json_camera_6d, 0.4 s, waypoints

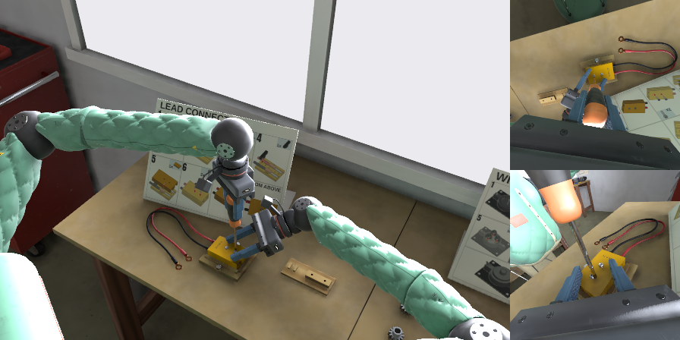R -55 199 1216, -90 43 10, -22 -64 74, 50. L -50 92 1117, -2 75 66, -53 -57 63, 29. Base. Camera 1858, 1 -76 -65
{"right": {"position": [-0.055, 0.199, 1.216], "rotation": [-0.378, -0.639, -0.670, -0.222, -0.640, 0.736], "gripper": 0.050}, "left": {"position": [-0.050, 0.092, 1.117], "rotation": [-0.848, 0.343, -0.405, -0.531, -0.569, 0.628], "gripper": 0.029}, "base": [0.000, 0.000, 0.000]}

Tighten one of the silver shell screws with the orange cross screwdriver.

{"right": {"position": [-0.056, 0.202, 1.217], "rotation": [-0.384, -0.637, -0.668, -0.221, -0.640, 0.736], "gripper": 0.050}, "left": {"position": [-0.049, 0.087, 1.109], "rotation": [-0.696, 0.459, -0.552, -0.718, -0.467, 0.516], "gripper": 0.020}, "base": [0.000, 0.000, 0.000]}
